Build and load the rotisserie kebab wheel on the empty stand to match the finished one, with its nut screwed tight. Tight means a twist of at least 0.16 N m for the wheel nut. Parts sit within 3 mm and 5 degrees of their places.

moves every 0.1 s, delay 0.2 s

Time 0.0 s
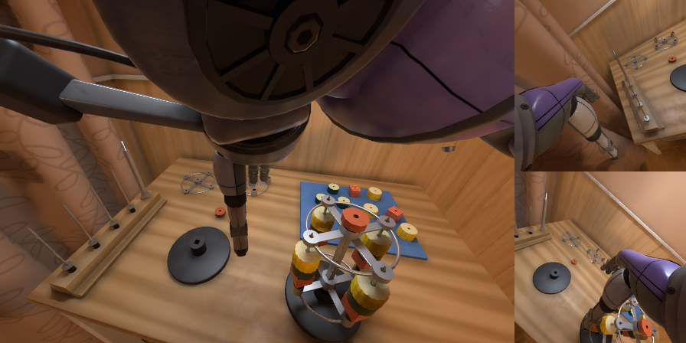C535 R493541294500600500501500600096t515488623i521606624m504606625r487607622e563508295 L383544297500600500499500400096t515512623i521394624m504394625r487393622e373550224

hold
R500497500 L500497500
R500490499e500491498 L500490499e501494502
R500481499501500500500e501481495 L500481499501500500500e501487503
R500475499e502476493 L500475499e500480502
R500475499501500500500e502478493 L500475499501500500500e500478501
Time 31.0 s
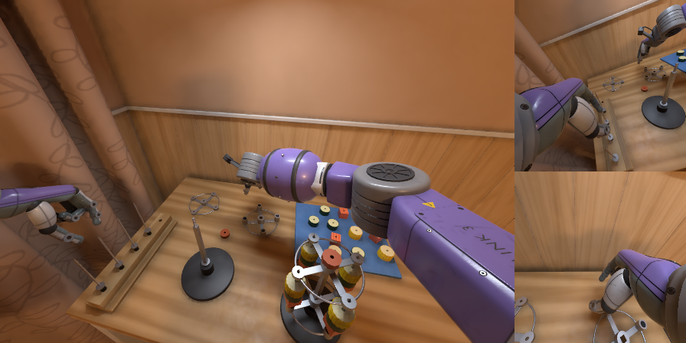C535 R496614383470593522561500580027t515517624i515576625m506544574r490541566e550552303 L411582310526597498493499400016t515475625i516431625m506456574r490460566e379565221

L493502487499494500500
L494502490499495500500
L495501493
L498500496500499500500
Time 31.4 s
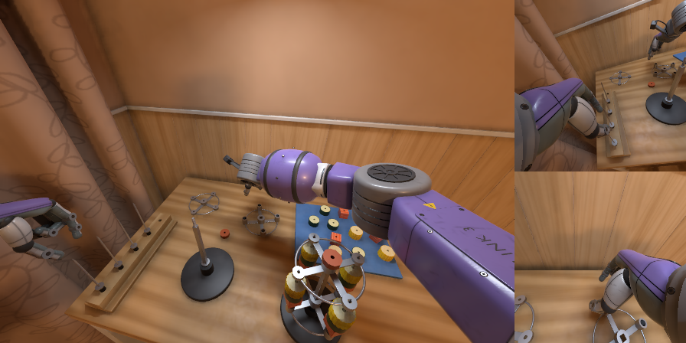C535 R496613383470593523561500579027t515517624i515576625m506544574r490541566e550552303 L407582304526597500504499400016t515475625i516431625m506456574r490460566e382570215

L500500499500499500500
hold
hold
hold
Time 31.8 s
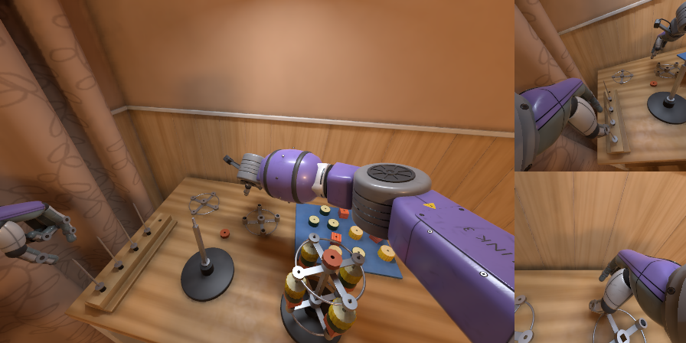C535 R496613383470593523561500579027t515517624i515576625m506544574r490541566e550552303 L407582303526597501506499400016t515475625i516431625m506456574r490460566e383571214

hold
R501500499
R502500498
R502499498
hold
R500500500
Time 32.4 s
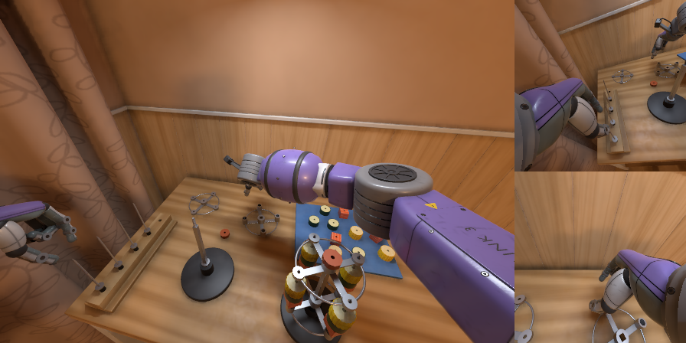C535 R497613382470593523561500579027t515517624i515576625m506544574r490541566e552551303 L407582303526597500506499400016t515475625i516431625m506456574r490460566e383571214

hold
hold
Re498494501
Re496485502
Re494479503
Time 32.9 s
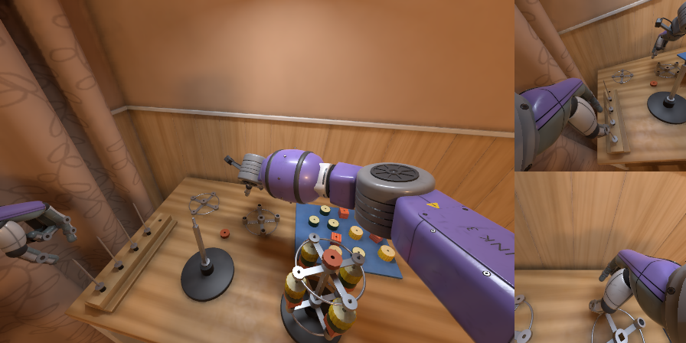C535 R497613382470593523561500579027t515517624i515576625m506544574r490541566e551550303 L407582303526597500506499400016t515475625i516431625m506456574r490460566e383571214

Re492478503
R500500500e491478502
Re489478501
Re488480500
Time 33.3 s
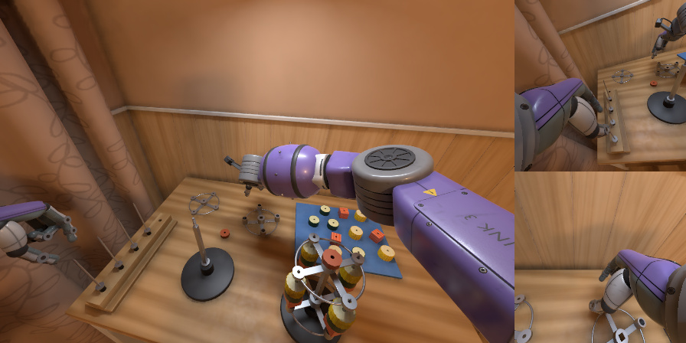C535 R497613383470593523561500579027t515517624i515576625m506544574r490541566e548541304 L407582303526597500506499400016t515475625i516431625m506456574r490460566e383571214

Re486480499
Re488484499
hold
hold
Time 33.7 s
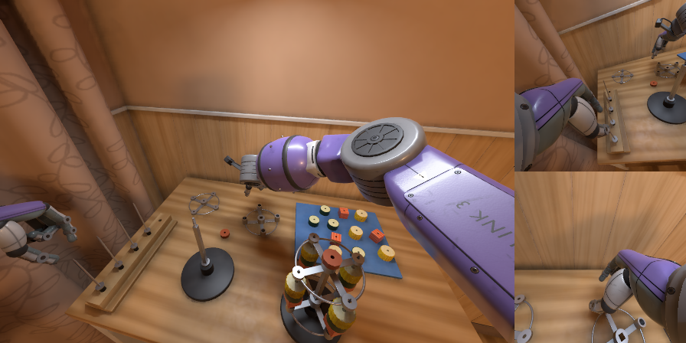C535 R497613382470593523561500579027t515517624i515576625m506544574r490541566e544535304 L407582303526597500506499400016t515475625i516431625m506456574r490460566e383571214

L500500500
hold
hold
R502501497
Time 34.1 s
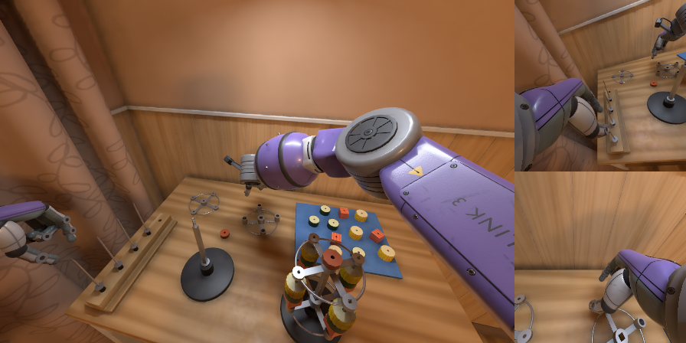C535 R497613382470593523561500579027t515517624i515576625m506544574r490541566e542533304 L407582303526597500505499400016t515475625i516431625m506456574r490460566e383571214

R503501493
R505501488500501500500e513499500
R505501484e518502500
R507502481500501500500e521502500
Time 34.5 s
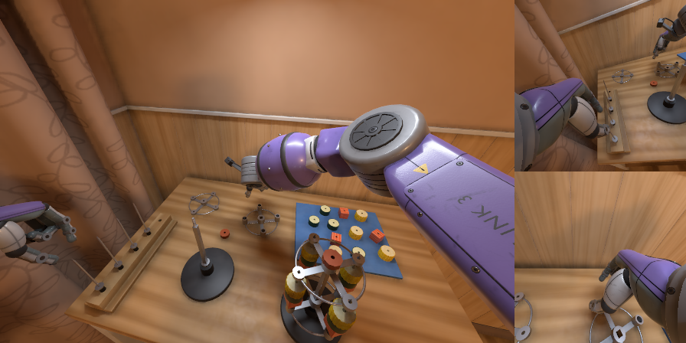C535 R498613379470593523561500579027t515517624i515576625m506544574r490541566e545532304 L407582303526597500505499400016t515475625i516431625m506456574r490460566e383570214

R509503478500502500500e522503500
R509503477e522504500
R508503478499501500500e521506499
R508506480499501500500e519509498
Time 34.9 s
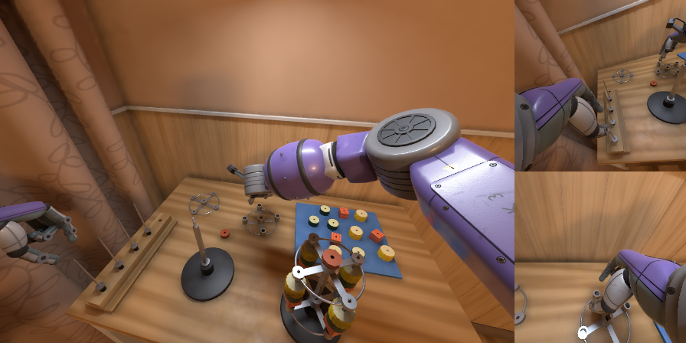C535 R501614370471593524563500578027t515517624i515576625m506544574r490541566e555533304 L407582303526597500506499400016t515475625i516431625m506456574r490460566e383571214

R507507483500501500500e514507498
R505512487
R502514493
R501511497
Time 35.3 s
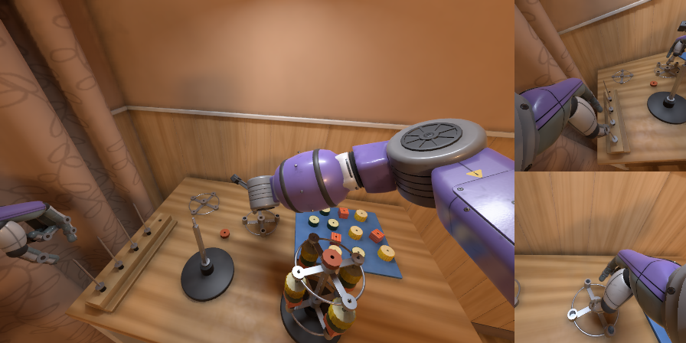C535 R504617363471593524564500577027t515517624i515576625m506544574r490541566e560536303 L407582303526597500505499400016t515475625i516431625m506456574r490460566e383571214

R501508498
hold
R500501500
hold
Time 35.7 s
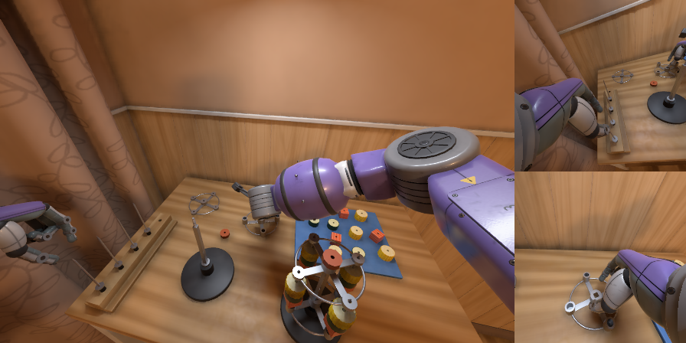C535 R505621361471593524564500577027t515517624i515576625m506544574r490541566e561539303 L407582303526597500506499400016t515475625i516431625m506456574r490460566e383571214

hold
Re495493501
Re487482502
Re480475502
Re477474500
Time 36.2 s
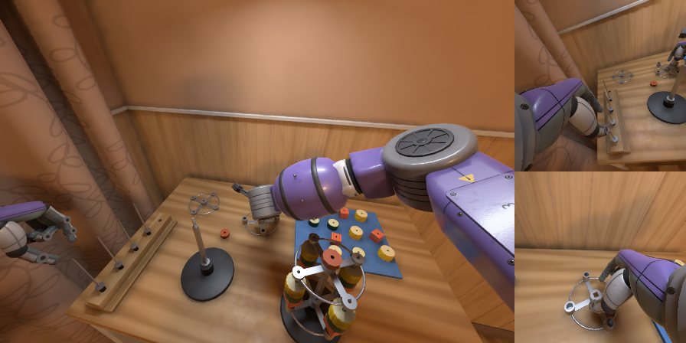C535 R505621362471593524564500577027t515517624i515576625m506544574r490541566e558535304 L407582303526597500506499400016t515475625i516431625m506456574r490460566e383571214

R500500499e475475499
Re473477497
Re476483497
R500498501
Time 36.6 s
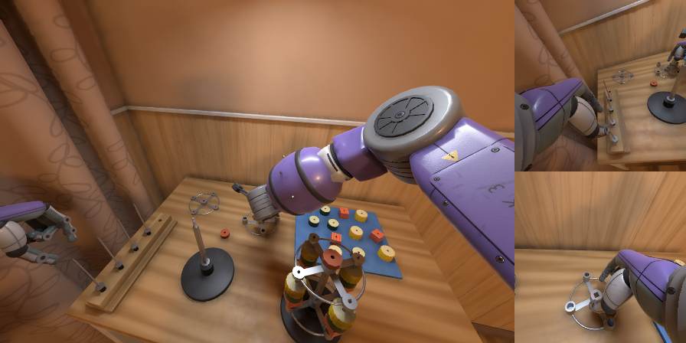C535 R505622361471593524564500577027t515517624i515576625m506544574r490541566e548525303 L407582303526597500505499400016t515475625i516431625m506456574r490460566e383571214

hold
hold
hold
hold
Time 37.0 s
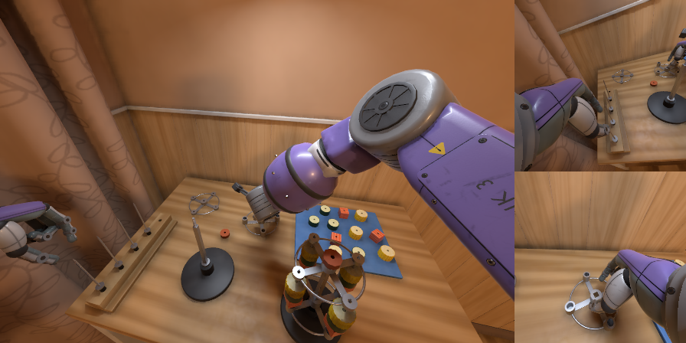C535 R505621362471593524564500577027t515517624i515576625m506544574r490541566e545522303 L407582303526597500505499400016t515475625i516431625m506456574r490460566e383571214

R500505500
R500510501e502511502
R499513501e506517503 L500500500
R500514501e508520503
R500512500e507517502
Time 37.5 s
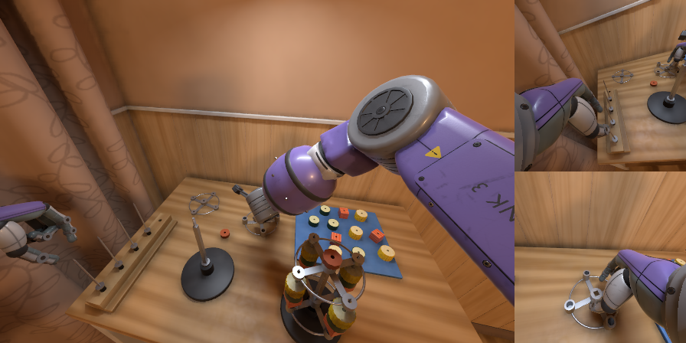C535 R505624362471593524564500577027t515517624i515576625m506544574r490541566e546527304 L407582303526597500506499400016t515475625i516431625m506456574r490460566e383571214

R500509500e506513501
R500506500
hold
hold
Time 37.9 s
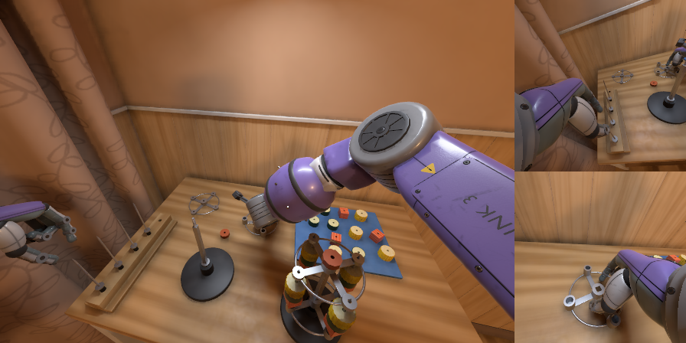C535 R505629362471593524564500577027t515517624i515576625m506544574r490541566e548532304 L407582303526597500506499400016t515475625i516431625m506456574r490460566e383571214

hold
Rt500506500i500495500
hold
Rt500506500i500495500
Rt500505500i500495500
Rt500504500
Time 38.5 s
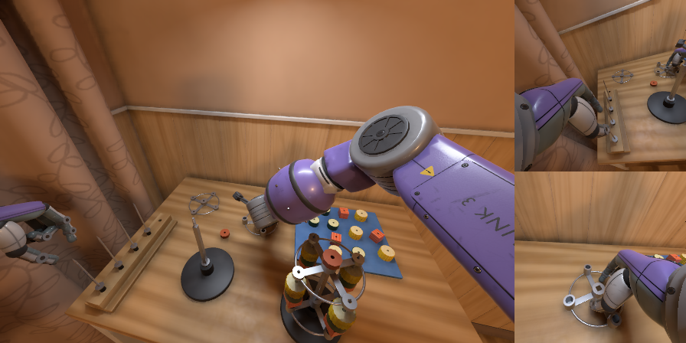C535 R505629362471593524564500577020t515522624i515572625m506544574r490541566e548532304 L407582303526597500506499400016t515475625i516431625m506456574r490460566e383571214

Rt500504500i500495500
Rt500504500i500495500
Rt500505500i500495500
Rt500501500i500499500
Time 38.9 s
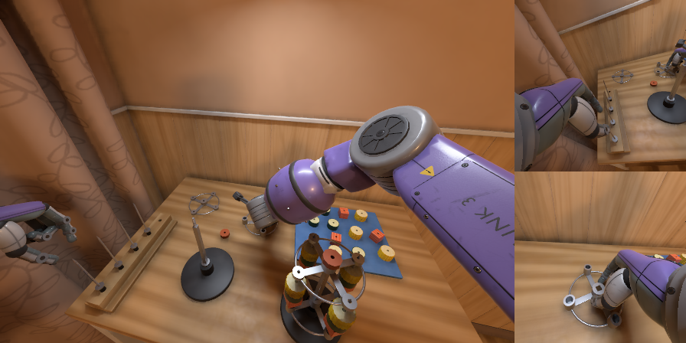C535 R505629362471593524564500577014t515526625i515568625m507544574r490541566e548532304 L407582303526597500506499400016t515475625i516431625m506456574r490460566e383571214

Rt501511497i502488497m500500499r500500499
Rt502522492i504477492m500500497r500500497
Rt503530488i505470487
Rm500500497r500500497
Rt503530488i504470487m500500497r500500497
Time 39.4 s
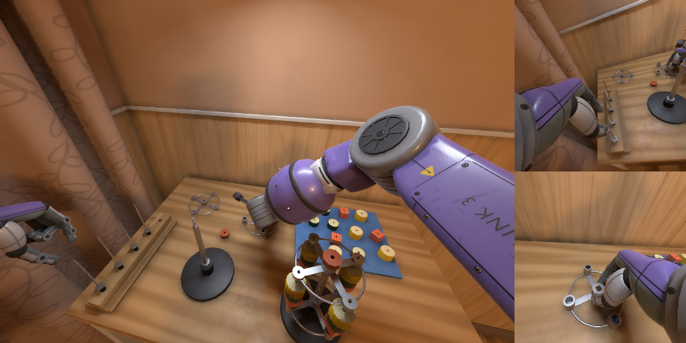C535 R505629362471593524564500577009t515530624i516565625m507544572r490541564e548532304 L407582303526597500506499400016t515475625i516431625m506456574r490460566e383571214

Rm500500497r500500497
Rt504530488m500500497r500500497
hold
R501497500m500500497r500501497
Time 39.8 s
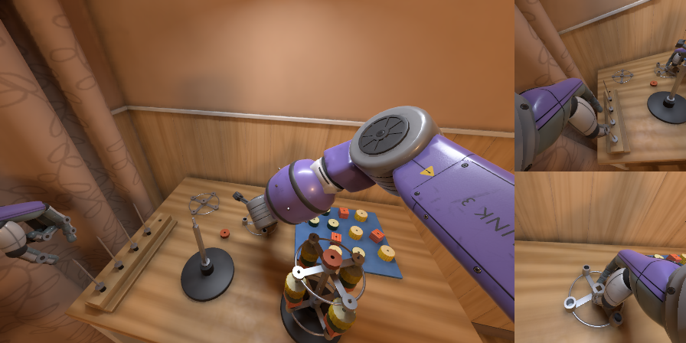C535 R505629362471593524564500577008t515531624i517564625m507544568r490541560e548532304 L407582303526597500506499400016t515475625i516431625m506456574r490460566e383571214

R501492499e506497500
R500485499m500500497e511495500
R500480500t505530488r499501498e514493499
R500476501e515493498
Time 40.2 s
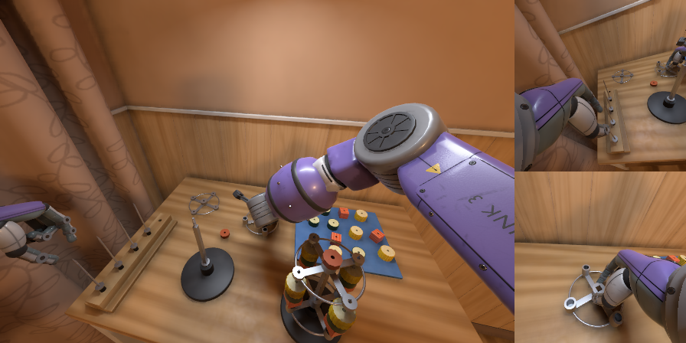C535 R505626361471593524564500577008t514530624i517564625m507544565r490542557e550531304 L407582303526597500505499400016t515475625i516431625m506456574r490460566e383571214

R499476500m500501499r500501499e515495498
R500482499e513498499
R500487500e510499500
R500491501e506500500
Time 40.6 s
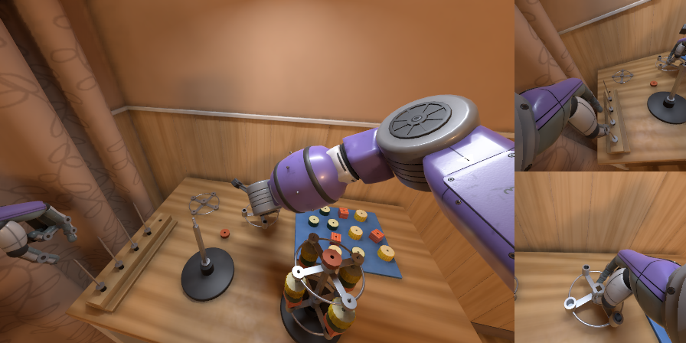C535 R505617362471593524564500577009t515530624i517564625m507545563r490543556e557529304 L407582303526597500506499400016t515475625i516431625m506456574r490460566e383571214

hold
hold
Rt506530488
hold
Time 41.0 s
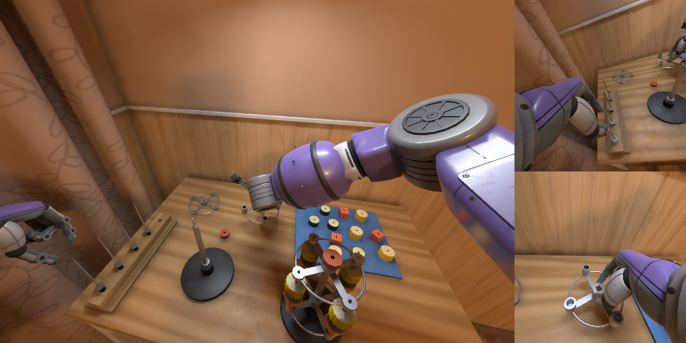C535 R505614362471593524564500577009t515531624i517564625m507545563r490543556e558529303 L407582303526597500506499400016t515475625i516431625m506456574r490460566e383571214

R500497500
R500492499e504499499
R500486499e508499499
R500482498e509496498
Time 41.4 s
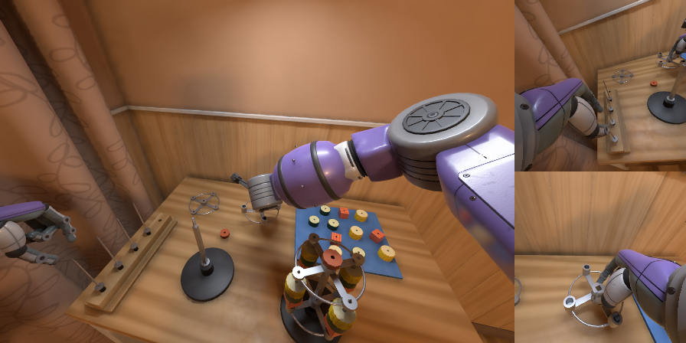C535 R505612362471593524564500577009t516530624i517564625m507545563r490543556e559528303 L407582303526597500506499400016t515475625i516431625m506456574r490460566e383571214

R499477498
R499470499
R498466497
R496462495500499500500
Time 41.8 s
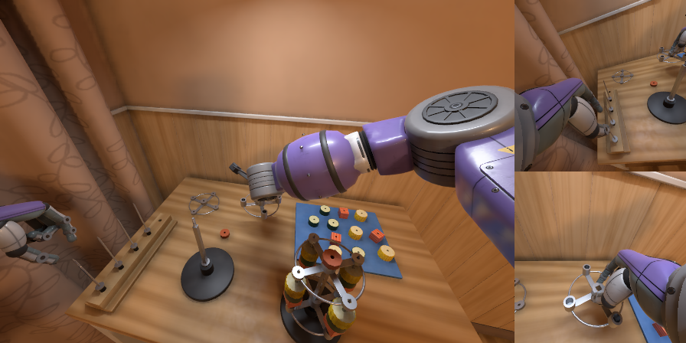C535 R504603361471593524564500577009t516530624i517564625m507545563r490543556e563524302 L407582303526597500505499400016t515475625i516431625m506456574r490460566e383571214

R494460493500496500500
R491461489500491500500
R488466485500487500500
R486473483500485500500
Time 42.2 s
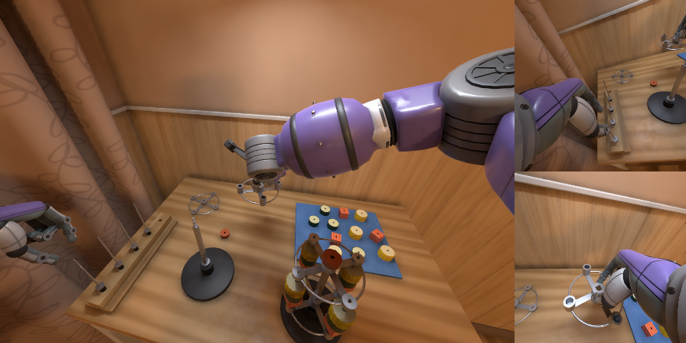C535 R501586358470593522558500581009t516530624i517564625m507545563r490543556e566514299 L407582303526597500505499400016t515475625i516431625m506456574r490460566e383571214

R484479482499484500500
R484484482499483500500e507488493
R484487483500483500500t506530488
R484489482500483500500
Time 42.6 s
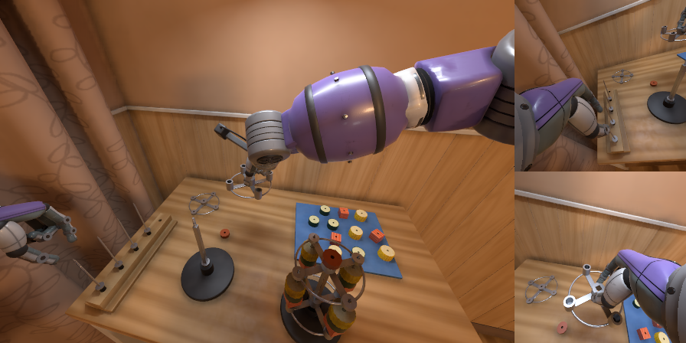C535 R495576350465593514537500593009t516530624i517564625m507545563r490543556e570508296 L407582303526597500505499400016t515475625i516431625m506456574r490460566e383571214

R485489482500483501500
R485488483500483501500
R484488483500483500500
R484489483500483500500
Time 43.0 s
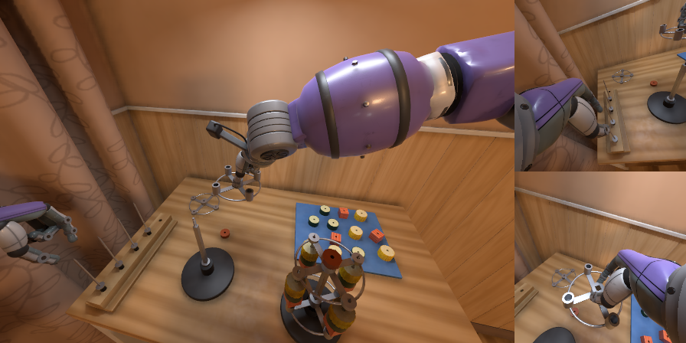C535 R488571342463593505512500599009t519531624i517564625m507545563r490543556e572506294 L407582303526597500505499400016t515475625i516431625m506456574r490460566e383571214

R483489482500483500500
R483491481499483500500
R483494480499483500500t502529488e498496499
R482498480499484500500e496498501
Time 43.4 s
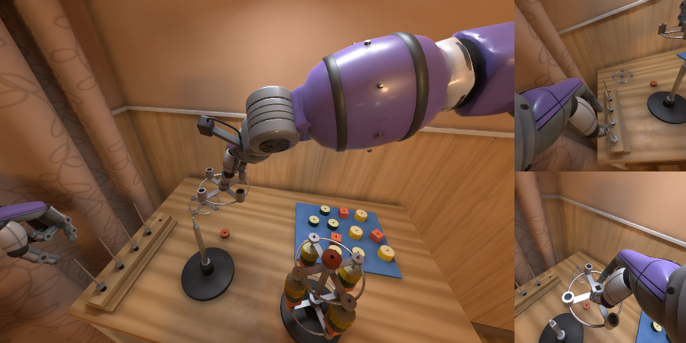C535 R480567333463593495486500599009t519531624i517564625m507545563r490543556e573504293 L407582303526597500506499400016t515475625i516431625m506456574r490460566e383571214

R482502481499486500500e494501503
R483504481500488500500e492502504
R485506482500490500500e492502504
R486507484499491500500e492504504
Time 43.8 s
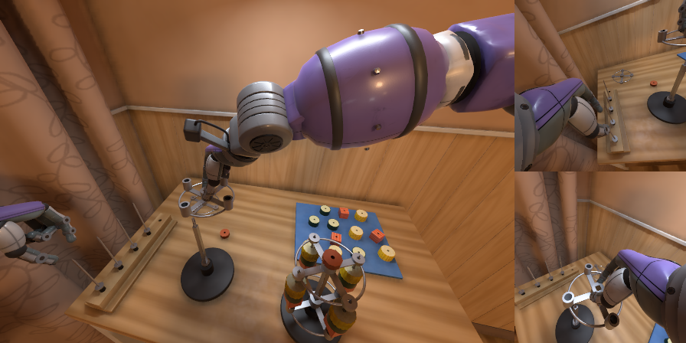C535 R473567324466593487465501594009t519531624i517564625m507545563r490543556e570503294 L407582303526597500505499400016t515475625i516431625m506456574r490460566e383571214

R489505487499493500500e493503502
R492505490500495500500e495502502
R496505494500497500500t501529488e497502502
hold
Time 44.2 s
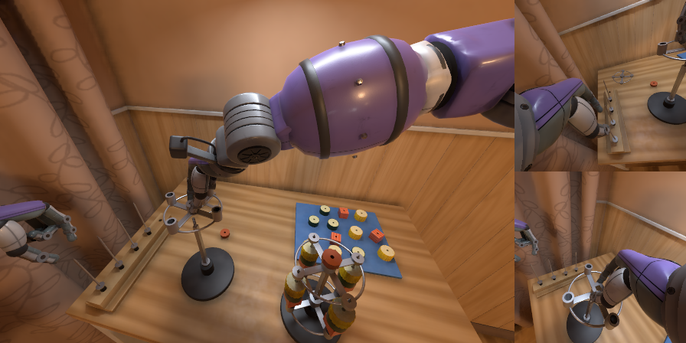C535 R468570319468593483455501589009t519531624i517564625m507545563r490543556e567505295 L407582303526597500506499400016t515475625i516431625m506456574r490460566e383571214

hold
hold
hold
hold
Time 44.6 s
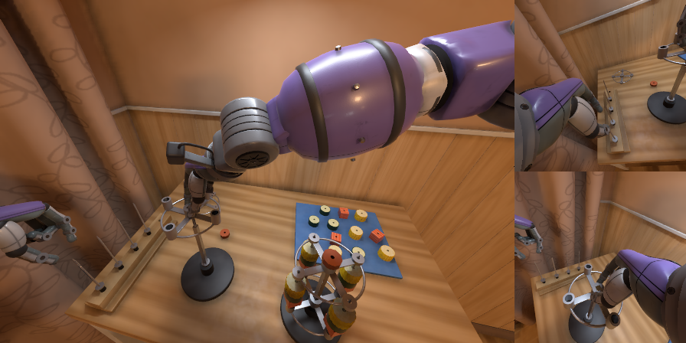C535 R467570318468593482454501589009t518531624i517564625m507545563r490543556e567505295 L407582303526597500506499400016t515475625i516431625m506456574r490460566e383571214

R499500500500499500500
R499501500501498500500
R500502500501497500500
R500502500501497500500
R500502500502496500500
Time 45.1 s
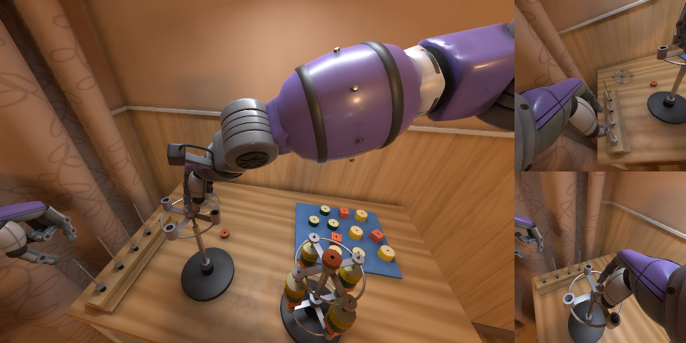C535 R467571318468593482452501588009t518531624i517564625m507545563r490543556e567506296 L407582303526597500506499400016t515475625i516431625m506456574r490460566e383571214

R500503500502496500500
R501504500502496500500
R500505499501496500500
R500505499
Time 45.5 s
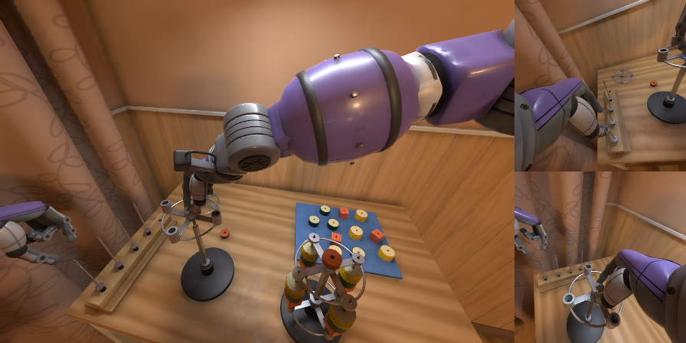C535 R467572318470594483446498584009t518531624i517564625m507545563r490543556e567507296 L407582303526597500506499400016t515475625i516431625m506456574r490460566e383571214

R500505500
R501505500
R500506500
R500506500
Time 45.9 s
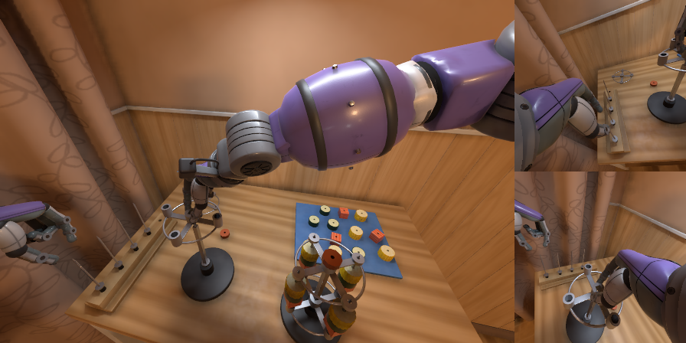C535 R467575317470594482445498583009t518531624i517564625m507545563r490543556e567508297 L407582303526597500506499400016t515475625i516431625m506456574r490460566e383571214

R500505500
R500504500
R500504500t501529488i504470486
R500503499
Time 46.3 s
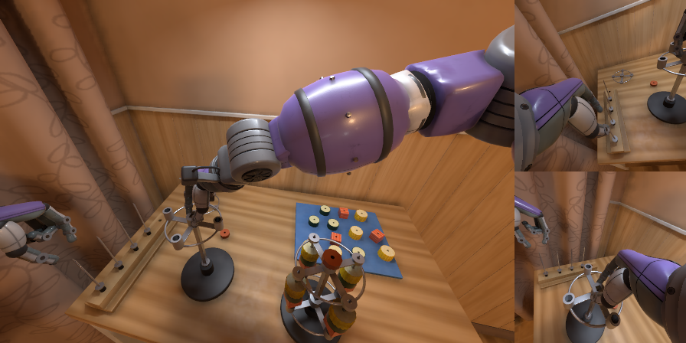C535 R467577318470594482445498583009t518531624i517564625m507545563r490543556e567510297 L407582303526597500506499400016t515475625i516431625m506456574r490460566e383571214

hold
R500500500
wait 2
R499500500500498501500
R499501500501494502500
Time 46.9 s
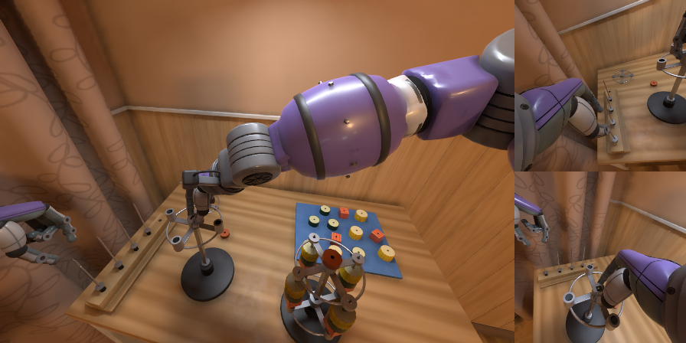C535 R467578317470594482445498583009t517531624i515564625m507545563r490543556e567511298 L407582303526597500506499400016t515475625i516431625m506456574r490460566e383571214

R500501501
R500501501500498501500t500529488
R500502500
R500503499
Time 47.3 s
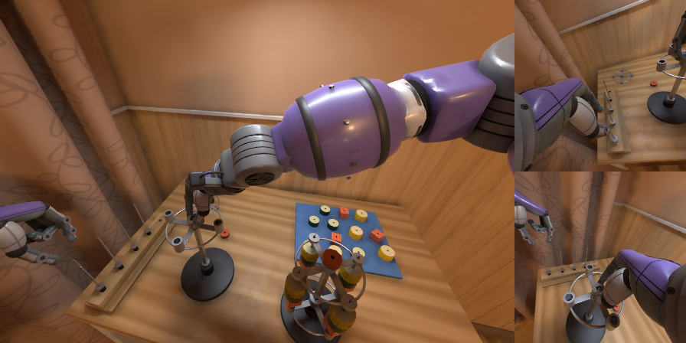C535 R467578318469593482440496580009t517531624i515564625m507545563r490543556e568512298 L407582303526597500505499400016t515475625i516431625m506456574r490460566e383571214

R501503499
R501504500
R500500500
hold
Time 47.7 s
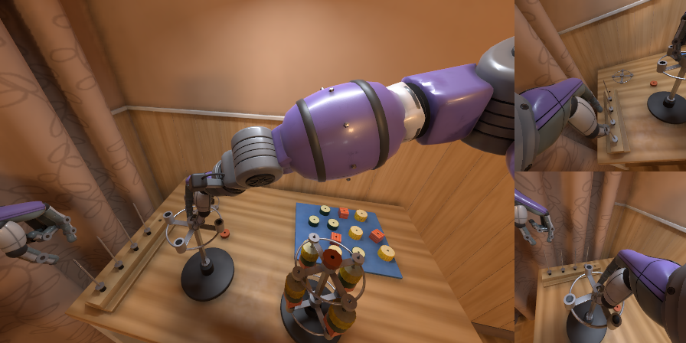C535 R467579317469593481440496580009t516531624i515564625m507545563r490543556e568513298 L407582303526597500505499400016t515475625i516431625m506456574r490460566e383571214

hold
R500500500
hold
hold
